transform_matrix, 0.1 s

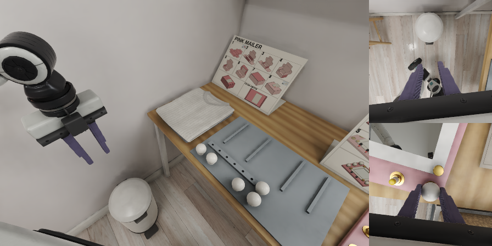R 213 -765 50, 0 0 -100, 79 -61 0, 42. L 319 302 224, 0 0 -100, 86 -51 0, 36. Base. Camera 148 18 588, 67 16 -73, 23 -97 0
right matrix: 0.613 0.790 -0.001 0.213 0.790 -0.613 0.002 -0.765 0.001 -0.002 -1.000 0.050; gripper: 0.042
left matrix: 0.505 0.863 0.000 0.319 0.863 -0.505 0.000 0.302 0.000 0.000 -1.000 0.224; gripper: 0.036
base: 0.000 0.000 0.000

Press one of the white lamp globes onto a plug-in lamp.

right matrix: 0.613 0.790 0.000 0.213 0.790 -0.613 0.002 -0.765 0.001 -0.001 -1.000 0.051; gripper: 0.056
left matrix: 0.505 0.863 0.000 0.319 0.863 -0.505 0.000 0.303 0.000 0.000 -1.000 0.224
